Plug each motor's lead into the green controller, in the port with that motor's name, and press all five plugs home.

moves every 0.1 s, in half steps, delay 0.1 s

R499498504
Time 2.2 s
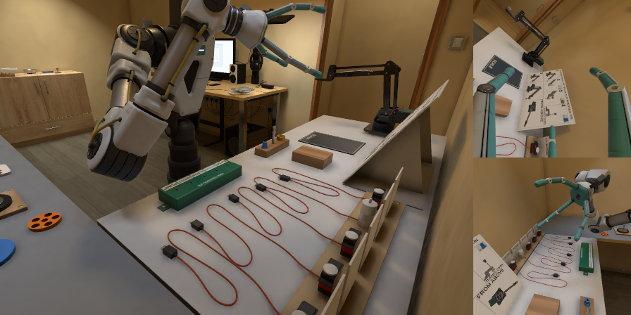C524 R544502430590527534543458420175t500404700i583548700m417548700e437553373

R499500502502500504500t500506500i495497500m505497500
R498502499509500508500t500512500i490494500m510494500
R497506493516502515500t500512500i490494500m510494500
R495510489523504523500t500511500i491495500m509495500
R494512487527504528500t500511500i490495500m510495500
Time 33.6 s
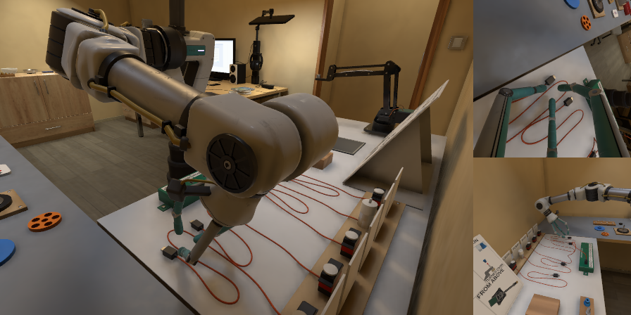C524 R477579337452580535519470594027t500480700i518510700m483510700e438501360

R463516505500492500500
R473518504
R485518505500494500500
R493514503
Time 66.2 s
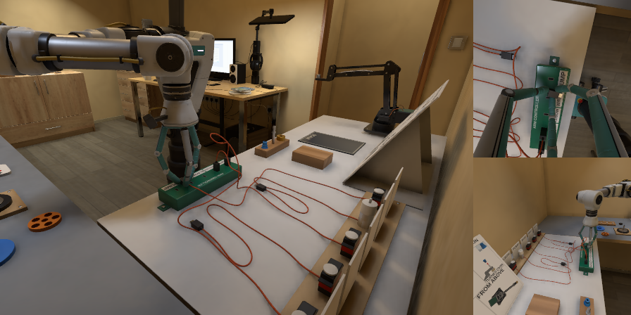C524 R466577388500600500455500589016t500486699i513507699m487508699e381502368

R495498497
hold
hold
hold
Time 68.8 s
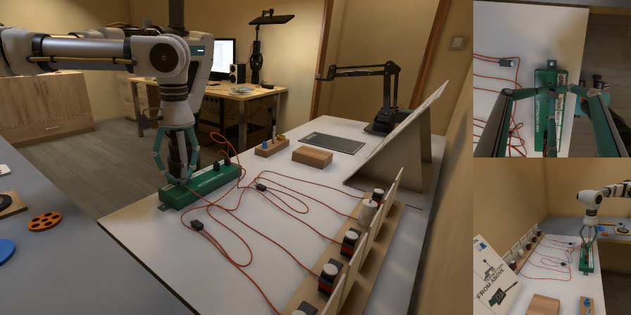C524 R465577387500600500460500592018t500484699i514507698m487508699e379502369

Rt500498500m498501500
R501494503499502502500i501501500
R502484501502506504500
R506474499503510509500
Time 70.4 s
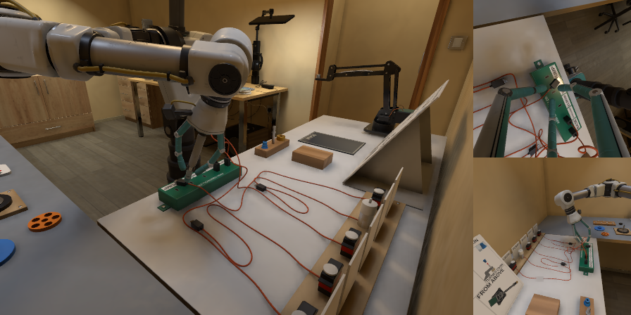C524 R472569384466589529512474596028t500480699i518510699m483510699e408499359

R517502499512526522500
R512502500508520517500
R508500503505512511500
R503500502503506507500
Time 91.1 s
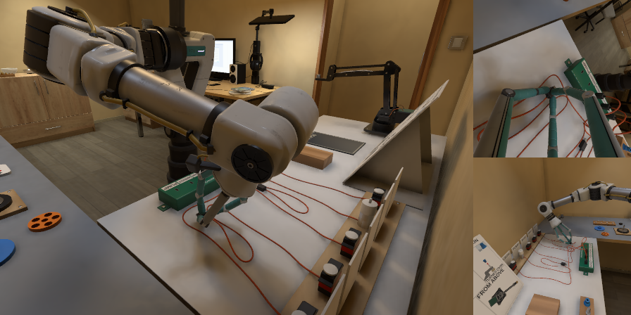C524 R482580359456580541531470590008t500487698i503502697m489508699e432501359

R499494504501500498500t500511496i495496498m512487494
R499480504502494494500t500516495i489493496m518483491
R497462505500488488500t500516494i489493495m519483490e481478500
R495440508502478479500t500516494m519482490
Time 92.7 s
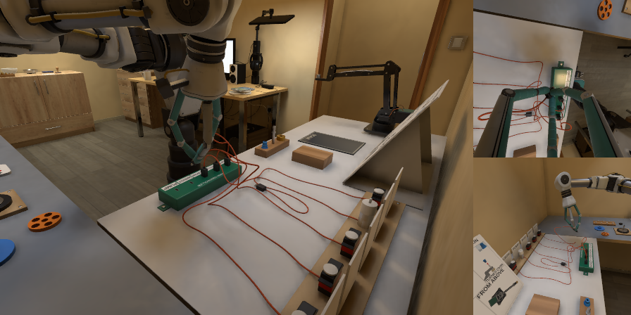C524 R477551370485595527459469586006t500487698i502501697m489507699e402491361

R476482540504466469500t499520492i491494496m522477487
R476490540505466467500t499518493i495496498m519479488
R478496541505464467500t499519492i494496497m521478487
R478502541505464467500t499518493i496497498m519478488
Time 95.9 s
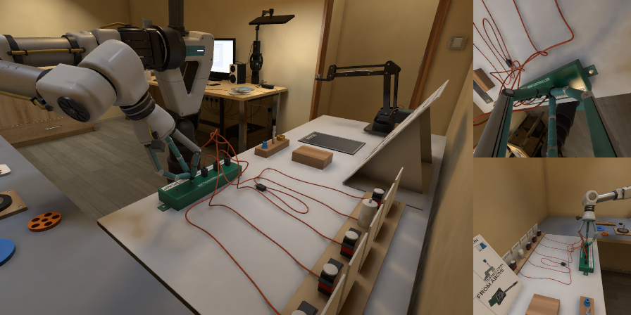C524 R469573389531587539405524522006t500487698i502501697m489507699e360505381

R501510506496500502500
Rt499520493i496496499m522478487
Rt499522492i493495498m525476485
Rt499524490i491493497m528474483
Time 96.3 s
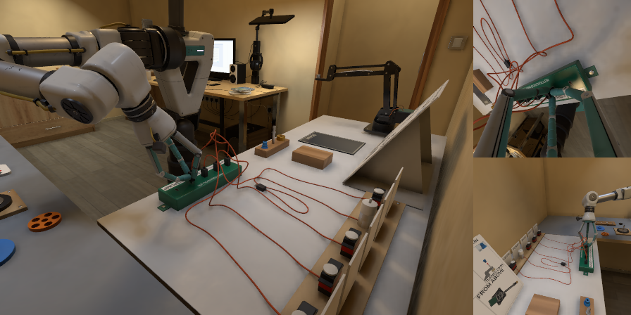C524 R470574389531587538405524522006t500487698i502501697m488507698e361505380

Rt499524490i489493496m528474482
Rt499523491i490493496m526475484
Rt499523491
R499508504t499523490m526474483
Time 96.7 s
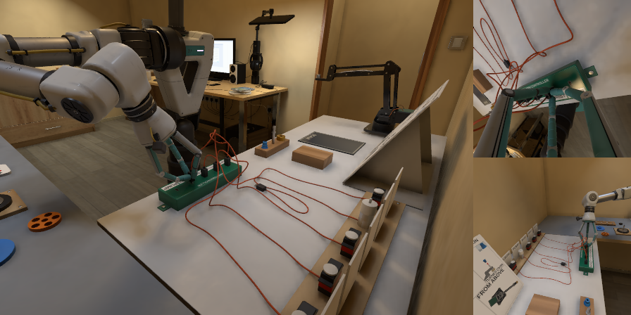C524 R469574389530588538405523522006t500488698i502501697m489507698e361505380

R501512506498500503500t499523490i491494496
R501516506t498523491
R502516504496500502500t498523491i492494497
R501516503500500500500t498523491i493495498
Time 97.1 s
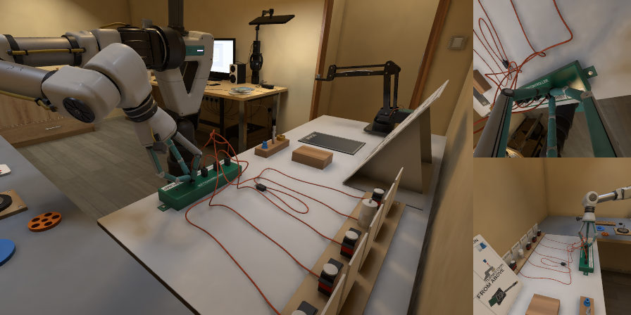C524 R469575389530588537405523522006t500487697i502500697m488506698e361505380

R499514502505500496500t498524491
R499510502508500496500t498523491e491508511
Rt498523491e493508507
Rt498523491
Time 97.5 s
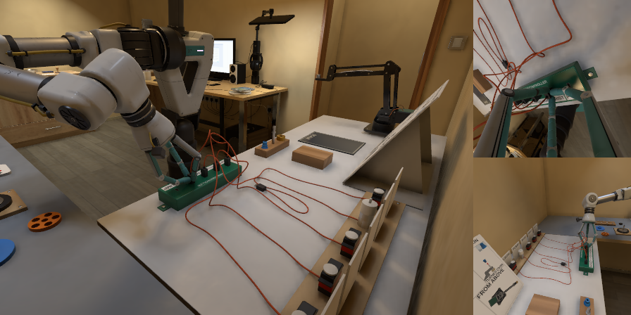C524 R469576389531587539406524522006t500487697i502500697m488506698e360505380

R502506504500500500500t498523491i494495498m526474484
Rt498523491
Rt498523491
R502506504500500500500t498522492m524475485
R501500503501500498500t499519494i495496499m521478488
R501494503t499516495i497497499m519480490
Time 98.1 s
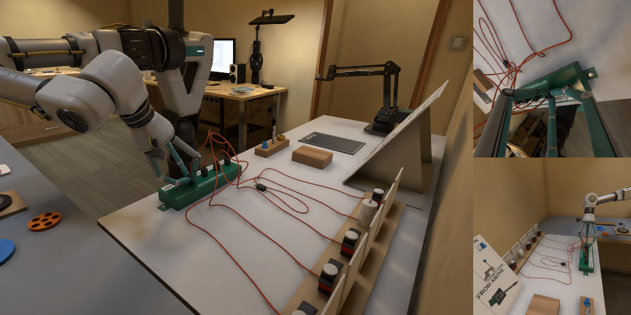C524 R469576389532586540406525522006t500487697i502500697m488506698e360506381

R501494503501500498500t499515495i498498499m517482491
Rt499514495m516483491
Rt499511497i500500499m512486494
Rt499508498i501501500m509489495
Rt499509498m510488495
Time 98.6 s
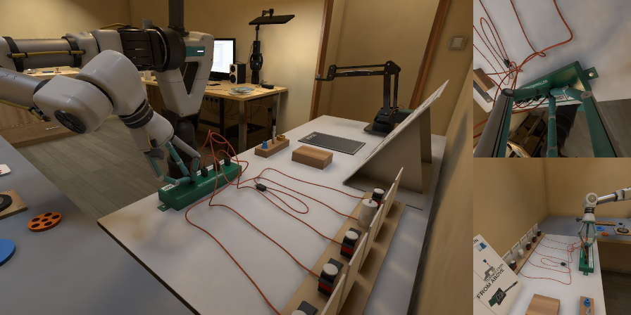C524 R469576389533585540406525522007t500487698i503501697m488507698e359506381

Rm509489496
Rt500504499m505494498
R501498503t500500499m500499500
R496494499501504503500t500499500i501500500m499500500
R491484492500508507500t500498500i502501500
R485470478500514514500t500498500i503501500m498500499
R481458466498522521500t500497500i503502500m498501499
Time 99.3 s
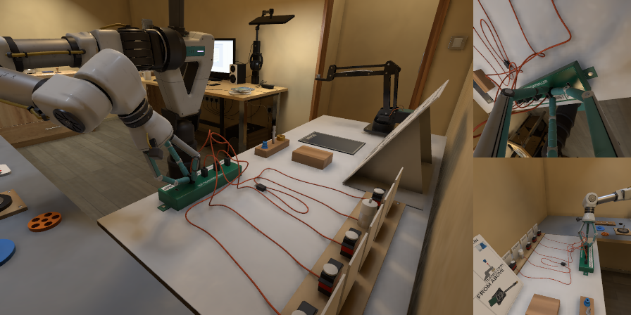C524 R469575388532586540406524524011t500485699i504502698m487509699e359506381

R486450460498528525500t500497500i504502500m497502500
R491448458497532529500i509506501m498501501
R502450461498532532500t500499501i509506502
R514456464497534534500t500499501m499500501
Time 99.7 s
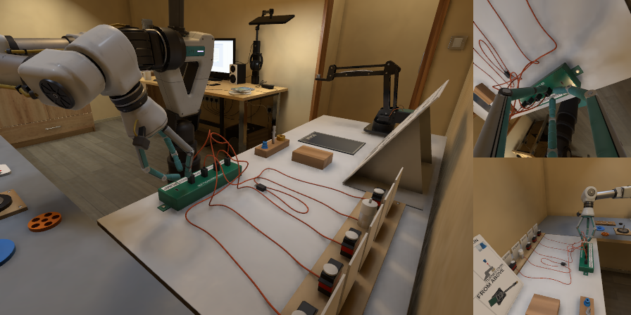C524 R466568381526590535408512537020t500482698i510505698m484510699e361505380

R526460467495534533500i503502501
R538466472495534533500t500499500e572474452
R546472478496534531500e582470451
R554476480498534532500i501500500
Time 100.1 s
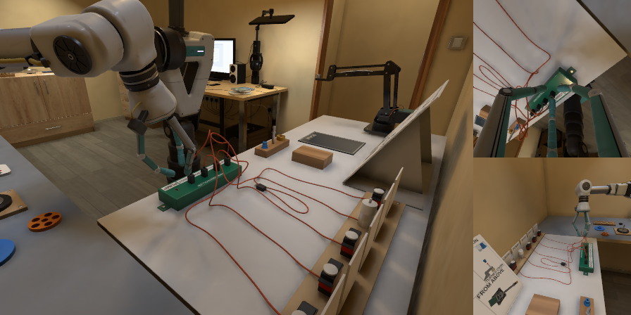C524 R468562375515594530416496555026t500481699i516510700m483510700e371502373

R559482486498534532500
R566488491497534534500
R573494495495532533500
R578498501496532531500
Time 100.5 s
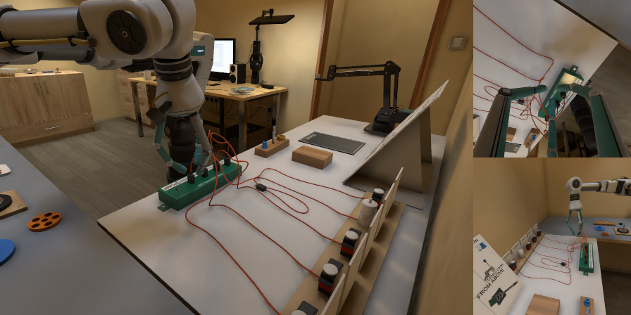C524 R477559371503596527431482570027t500480699i517510700m483510700e387497365

R582502506496534531500
R584506510496534531500
R587512514496534531500
R586516518496534531500e630484495
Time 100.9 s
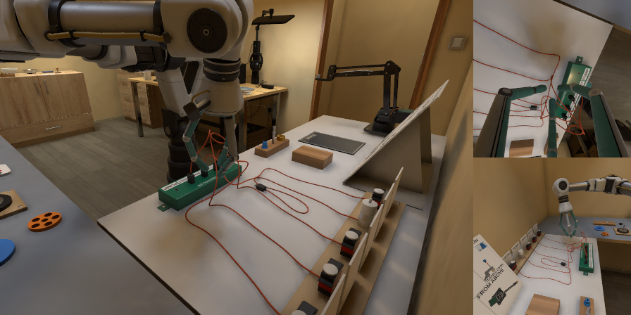C524 R490560371490596527450472582027t500480699i517510700m483510700e408493360

R587520524496534531500
R584522529496534531500
R583526533496534531500
R580530538496534531500
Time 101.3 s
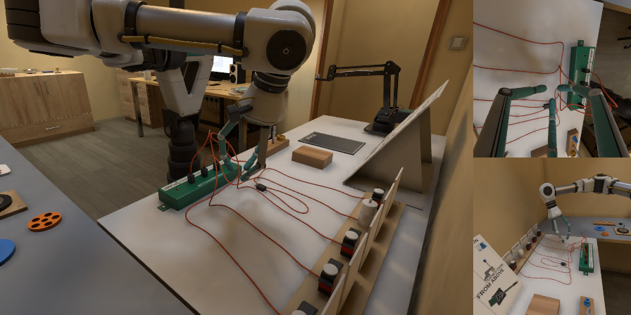C524 R503563374477593528473466590027t500480699i517510700m483510700e431490360

R577534543496534531500
R571536549496534531500
R565540554496534531500
R559542560496534531500
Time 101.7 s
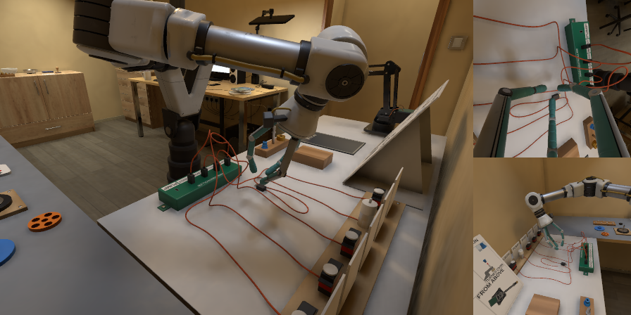C524 R516568381466588533498464593027t500480699i517510700m483510700e451493363

R549542561496532528500
R538538556496528524500
R525530545497522519500
R516520534498516513500
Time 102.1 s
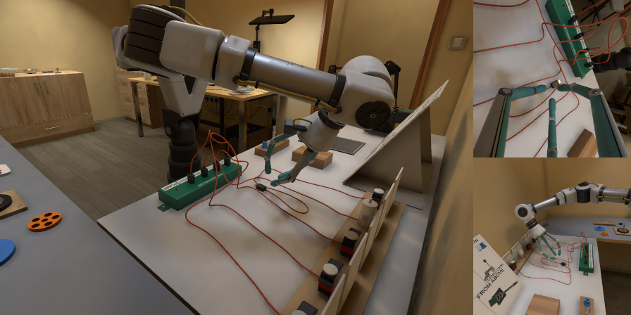C524 R524575391458582538521468592027t500480699i517510700m483510700e466499369

R509512523
R504508512499504504500
hold
hold
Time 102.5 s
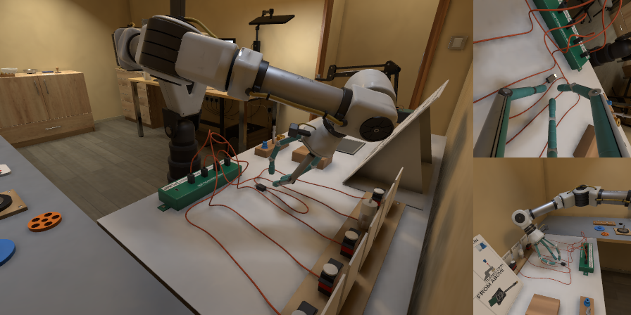C524 R526578395456580541529470591027t500480699i517510700m483510700e470502371

hold
hold
R487498506t500501500i498499499m503498499
R474498507t500506498i492496497m508495497
R460500510501502498500t500501500i498499500m502499500
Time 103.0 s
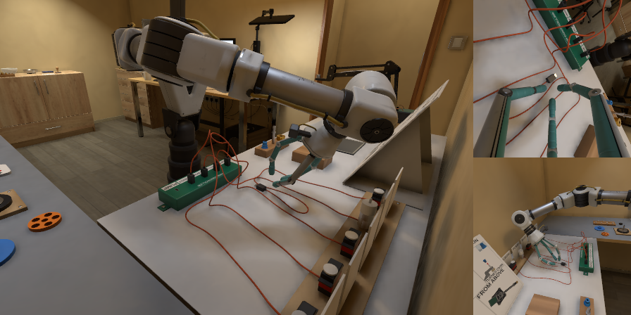C524 R526579395455580541530470591026t500480699i517509699m483510700e470502371

R452506511501504498500t500504499i494497499m505497499
R457516510t500498502i503502502m496502502
R468524508500504500500t500499501e473508487
R482524505500504500500m496502501e487506494
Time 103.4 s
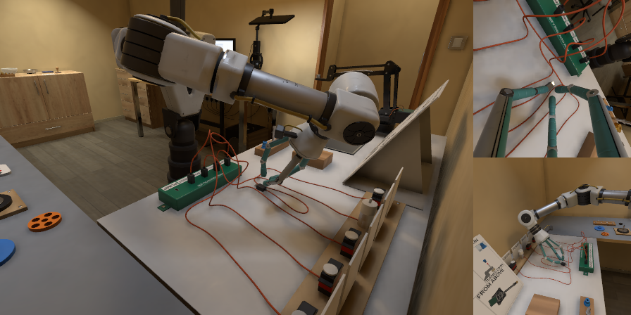C524 R519580396457580542531470590016t500484699i511507698m488507699e463502367

R491520503e492506497
R493512500
R494510498
R497512498
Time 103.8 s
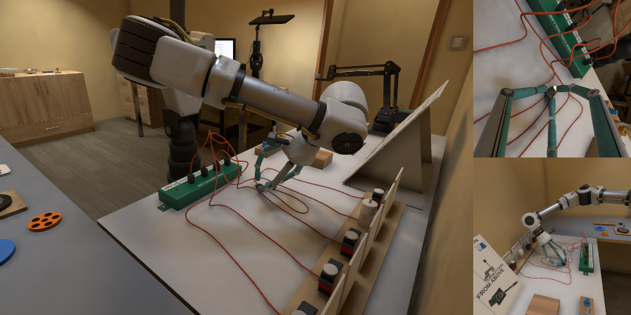C524 R517584397457580542532470590022t500482700i515509700m485509700e461503366

R497512501
R499508502
hold
hold
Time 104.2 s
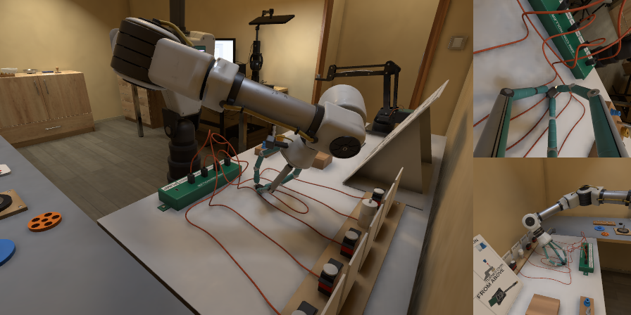C524 R516585396457580543533470590021t500483699i515509700m485509699e461503366

Rt500503501i495497500m504497500
R499506504
Rt500504501i495497500
Rt500498500i495497500m499499500
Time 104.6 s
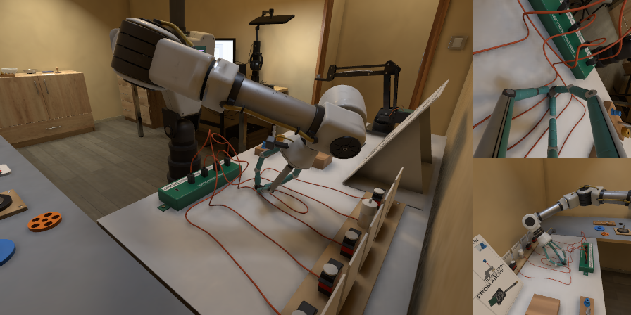C524 R516585396457580542533470590015t500486699i511506700m487509700e461503366

Ri495497500
Rt500501500i499499499m501497499
Rt500507499i492496497m508494497
Rt500509498i490495496m510493496
Rm510492496
Rt500509497i488493495m511492496
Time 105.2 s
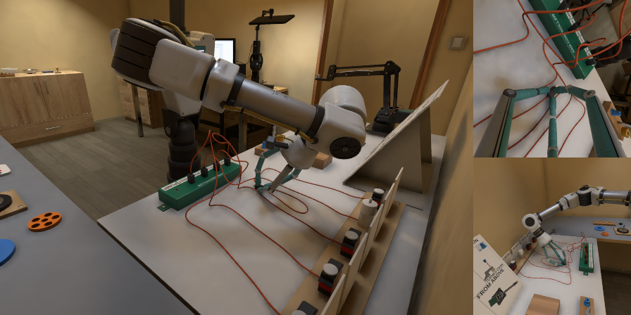C524 R516585396457580543532470590012t500487699i509505699m488509699e461504366

Rt500510497i487493495m512491495
Rt500511496i485492494m514490494
hold
Rt500513495i483491493m516488493
R501500503
R499492502
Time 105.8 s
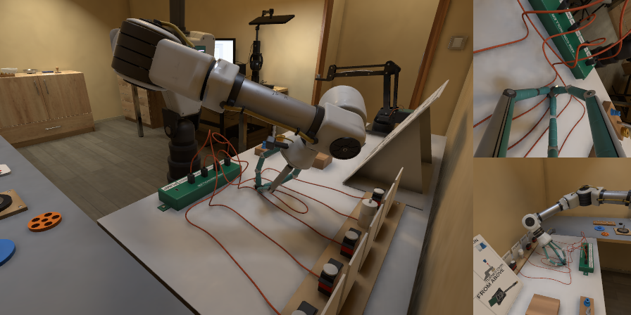C524 R516585396457580543533469589011t500488699i508504698m489509699e461504366

R499482502
R499470502
R499468504
Rt500508497i495497498m511490495
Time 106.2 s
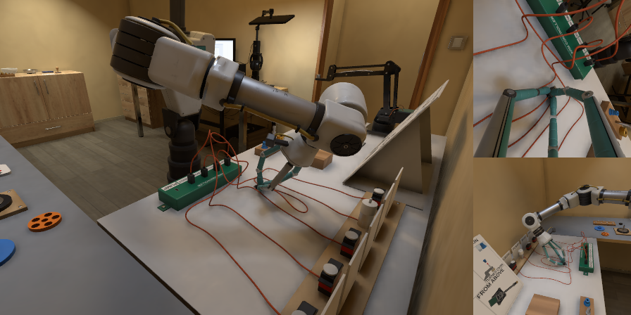C524 R516583396457580543532470590006t500489698i501501696m489510699e460503366

hold
hold
Rt500509497
hold
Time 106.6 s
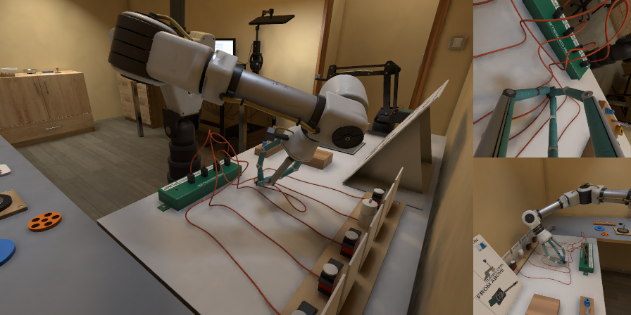C524 R516581396457580542532470590006t500488699i502501696m489509699e460501366

R500494500t500511496i492496497m514489494
R502482497500494493500t500516494i487493494m520486491
R504466491500488486500t500517494i486492493m521485490
R502446482500478478500
R499434476500470474500
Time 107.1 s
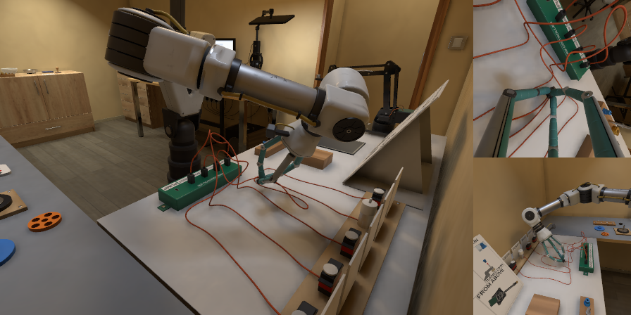C524 R517578395460582541527468591005t500489698i501501696m489510699e459500366

R493428471503466471500
R482430469502464468500
R473436468502464468500
R464442467502464468500
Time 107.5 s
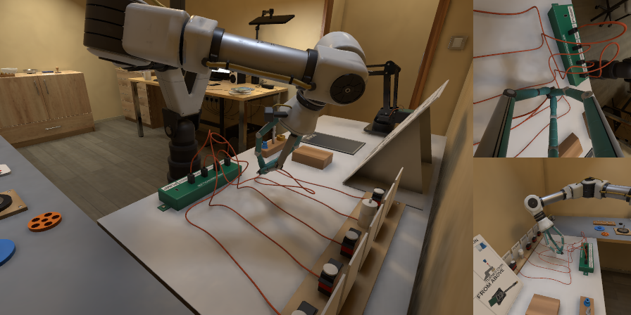C524 R516567389467588535504464593005t500489698i501501696m489510699e452494364

R457450467502464468500
R452456468502464468500
R443462470502464468500
R440468470502464468500
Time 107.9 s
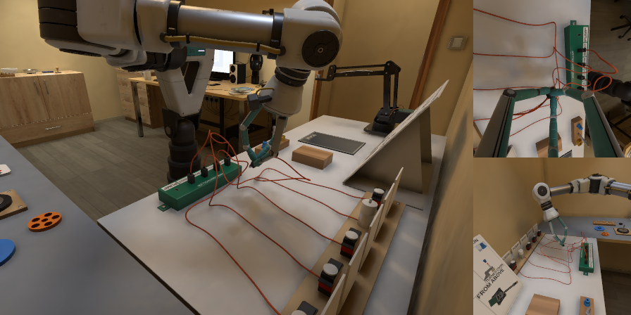C524 R509559383478593530477465591005t500489698i501501696m489510699e438490361

R435474472502464468500
R429480473502464468500
R426484475502464468500
R423488478502464468500
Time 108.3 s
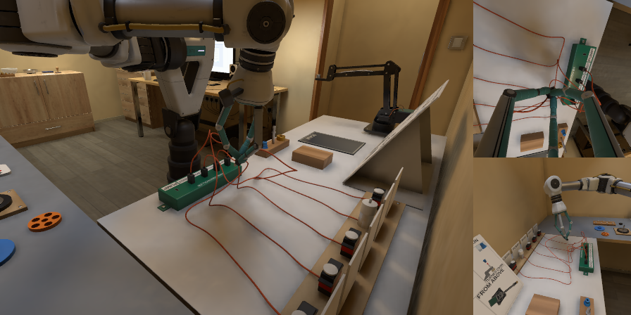C524 R499556378490596528453471583005t500489698i501501696m489510699e420491359

R424494481502464468500m520484490
R423500486502464468500
R424506488502464468500
R422510492502464468500t500517494i485491493m522483490
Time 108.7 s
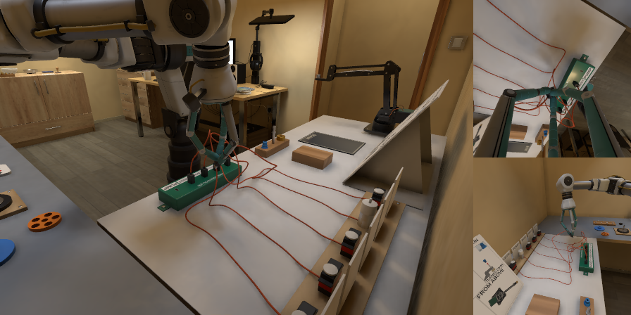C524 R487555374503596528432481571005t500489698i501501696m489510699e400495361

R424516495502464468500
R426518499502464468500
R431524507502464468500t500519493i482490491m524481488
R435526512502464468500t500522491i479488488m527479485
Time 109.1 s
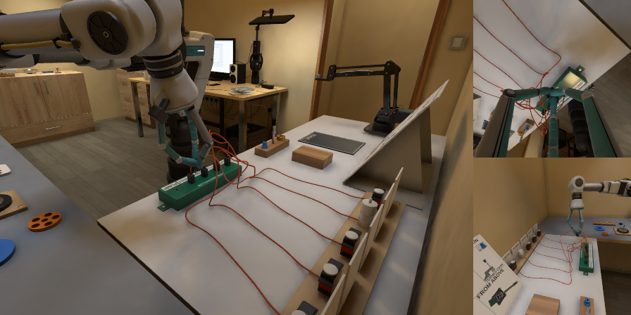C524 R475558373515594530416495555005t500489698i501501696m490510699e380500368

R437530519502464468500t500520492i482490490m525481487
R442534522502464468500t500517494i485492493m521483489
R452534526504466469500t500516495i487493494m520483490
R462532528501470472500
